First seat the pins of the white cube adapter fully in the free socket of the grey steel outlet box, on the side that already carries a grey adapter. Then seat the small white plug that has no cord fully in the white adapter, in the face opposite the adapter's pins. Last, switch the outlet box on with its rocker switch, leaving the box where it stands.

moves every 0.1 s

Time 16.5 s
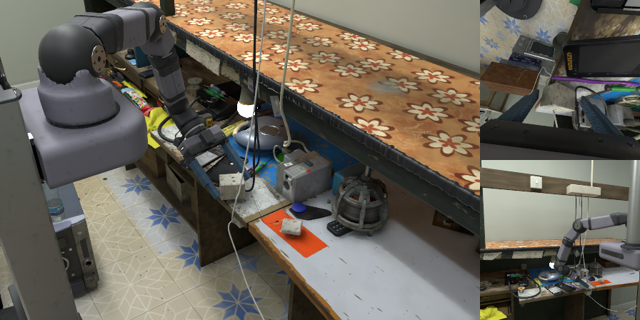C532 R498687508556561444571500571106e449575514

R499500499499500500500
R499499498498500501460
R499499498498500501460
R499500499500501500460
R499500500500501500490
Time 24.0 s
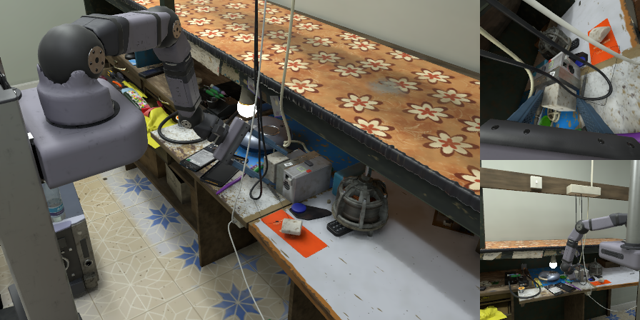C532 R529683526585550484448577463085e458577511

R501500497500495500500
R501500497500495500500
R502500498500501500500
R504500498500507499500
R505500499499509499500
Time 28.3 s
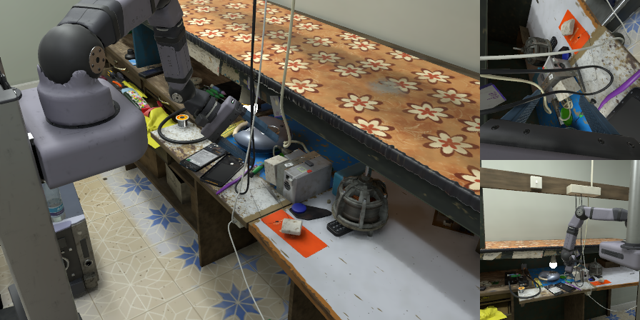C532 R520670528578562489441578519099e456554511

R508499500523511503500
R511503499523512503500
R513506498523512503500
R514507497522511503500
R515508498519509502500
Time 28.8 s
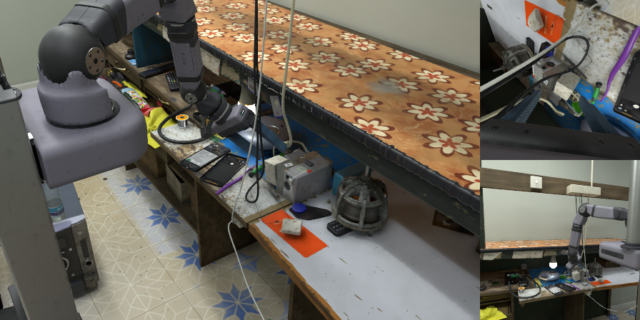C532 R526672527574567501446558562099e464551506

R518511497512505501500
R517511497506502501500
R509506499
R502502500
hold
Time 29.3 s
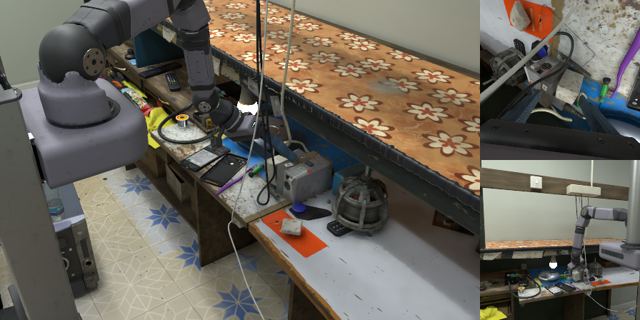C532 R533676526573568506449549571099e469554504

hold
hold
hold
hold
hold
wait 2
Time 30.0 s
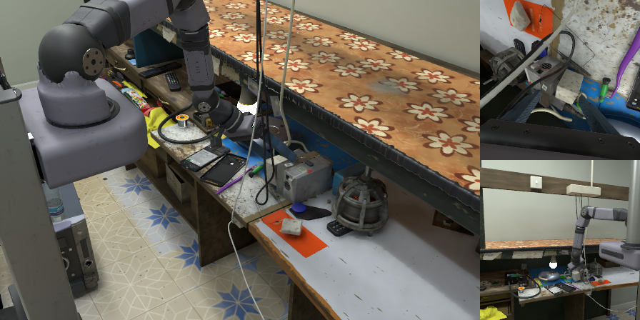C532 R533676526573568506449549571099e469554504

R500500498507500504489
R500501496513500507488
R500506495509501506500
R500511498
R499513499
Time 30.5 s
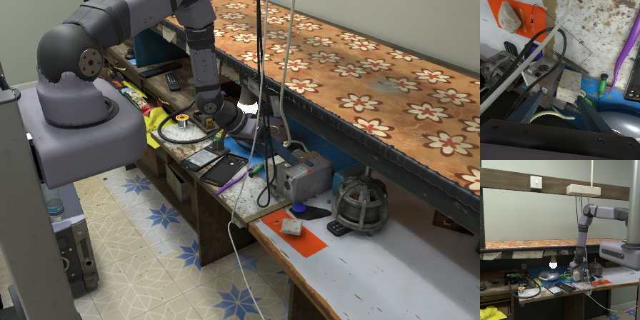C532 R533676525570571514447537576088e473552501

R499513498
hold
hold
hold
R497512499501500504500
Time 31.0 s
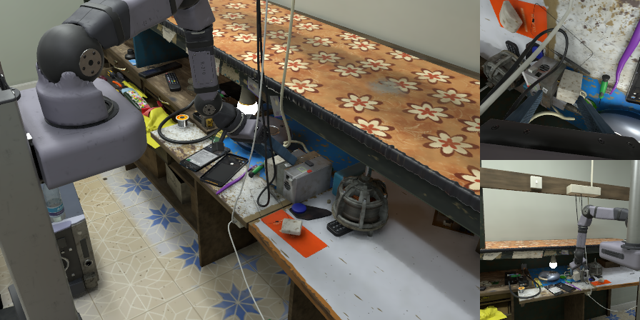C532 R533676525571569513448539576088e473553502

hold
hold
R498512498501500504495
R498512497500500504489
R495513495
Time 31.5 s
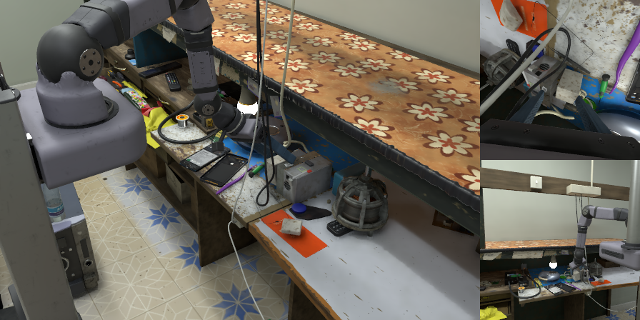C532 R533676526572569513448540575080e472553502

R493514491
R491514489500500505500
R492514489500501504496
R499514494499501504500
R508514499
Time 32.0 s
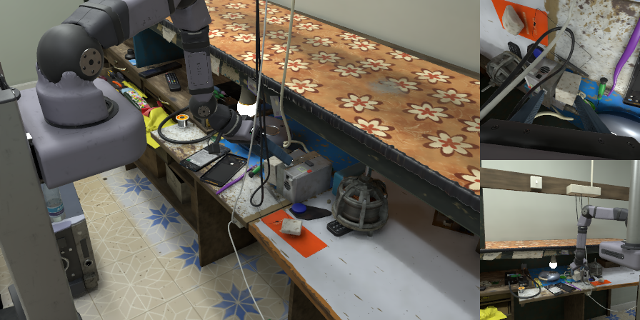C532 R531676524572568513448541575079e471553502

R513514503
R513513503500501504505
R503514496
R492514491
R485514486
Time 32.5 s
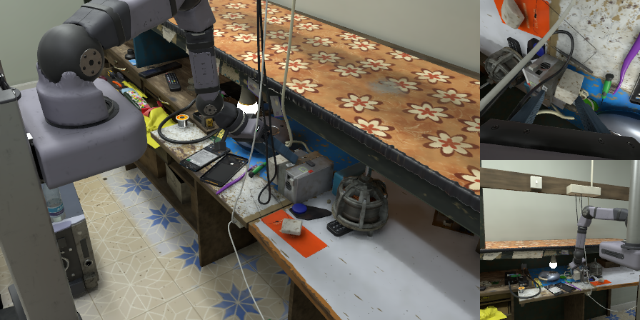C532 R534676526573568512448542575078e472554502

R484514485
R494514492500500505500
R506514500
R513513505
R517513508
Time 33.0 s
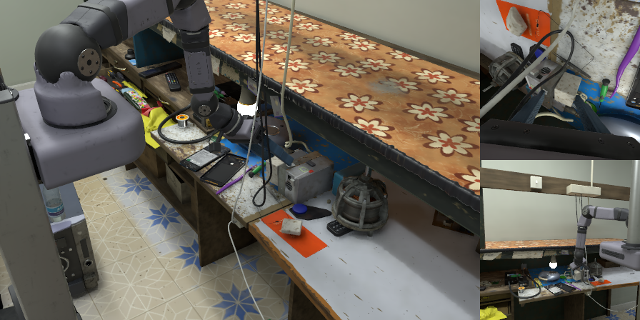C532 R533676524572568510449543574077e472554502

R508513503501499504500
R493514493
R483513486
R483513485
R495514494
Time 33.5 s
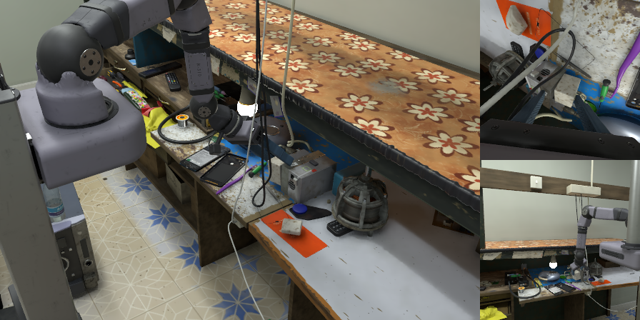C532 R531676523573567511448543574077e471553503

R507514503
R512513507
R512513506
R503513499
R491513491
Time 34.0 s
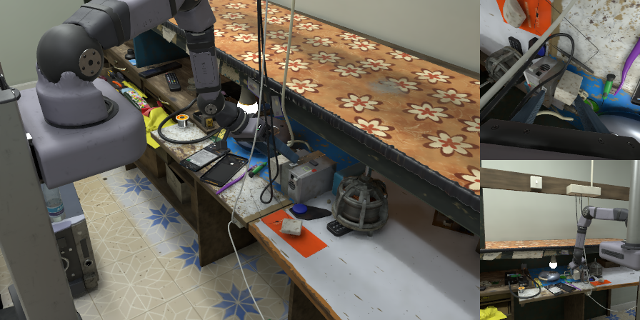C532 R535676526572568511448543574077e473554502

R485514487
R484514486
R494513493
R504513501
R510513505
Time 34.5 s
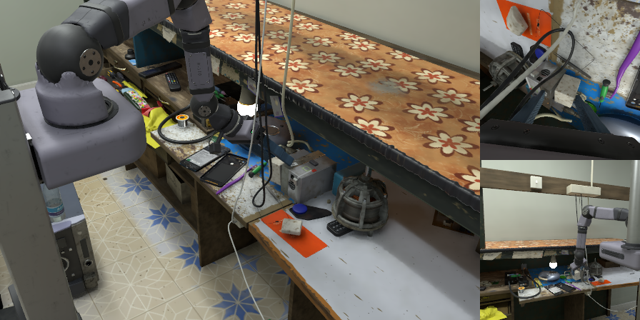C532 R532676524572568511448543574077e472553502

R510513505
R504513500
R498513495
R494513493
R492513492501501504514
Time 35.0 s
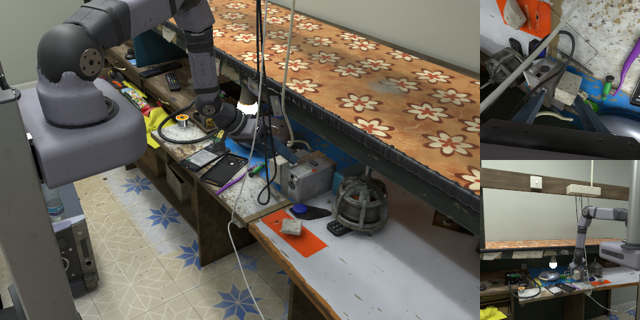C532 R534676525573568511448543574077e472554502

R493510496502501506508
R497503501504500507500
R499497502
R499493501
R500492501
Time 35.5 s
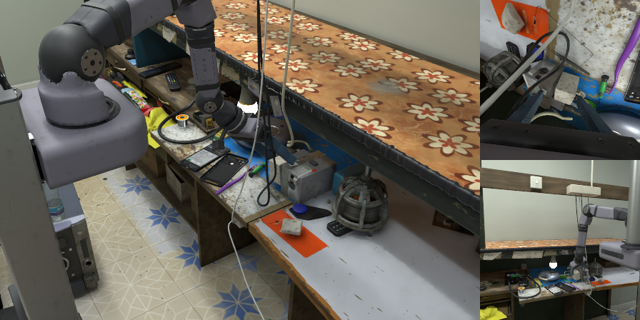C532 R533675525569571513446538575085e473550501

hold
R500500500
hold
hold
hold
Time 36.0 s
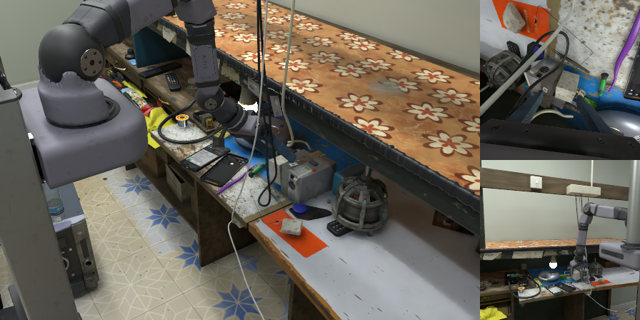C532 R533674525568572513446537576085e473549500

R507505502494501495505
R512510504490501491500
R507511503493501494500
R502508500499501499500
R501508499
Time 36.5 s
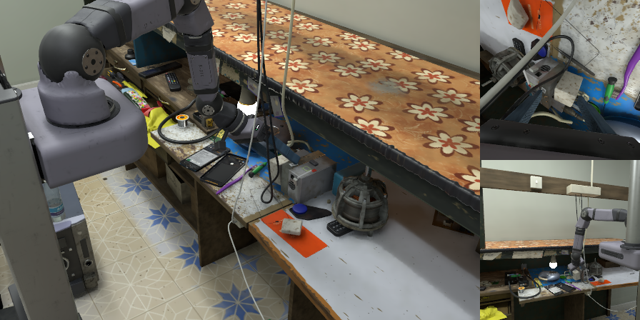C532 R536678526574567506451548573091e471556504

R500512499
R499513499
hold
hold
R498512499501500504500
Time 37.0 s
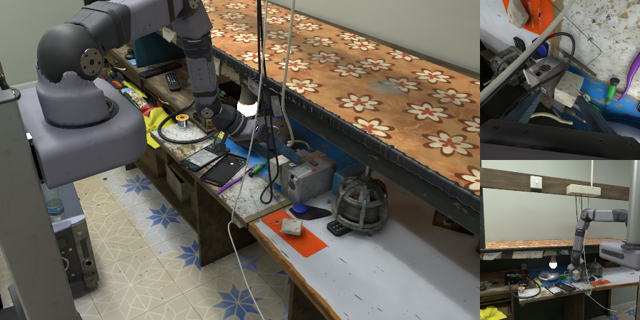C532 R536678526576564505452551572092e471559504

hold
hold
hold
hold
hold
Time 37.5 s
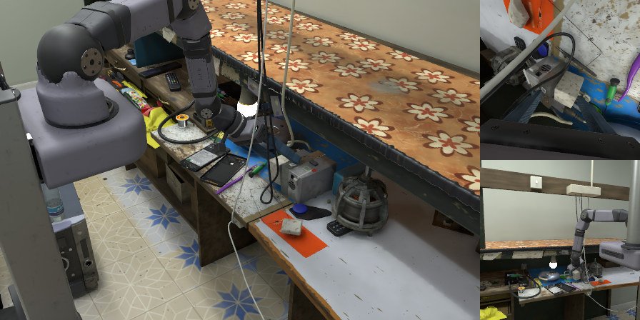C532 R536678526577564505453551572092e470559504

R498510498502498506494
R497510497502497507490
R497510496503498507500
R497511496503499507492
R498510497504500508500
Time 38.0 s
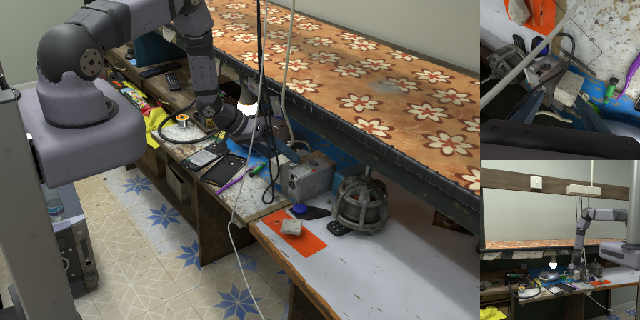C532 R536677526575566509449549571081e472556503

R498510496506500508491
R499509496507501508500
R499510496506503508500
R500511497504505505500
R500512497502506502494
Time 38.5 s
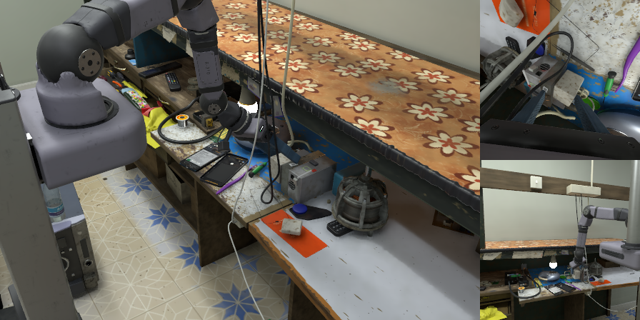C532 R537676526571569513448539576076e474553501

R498513496500501504500
R496513495499494507500
R494513493497489508500
R493513492496489508505
R496513494498498505500
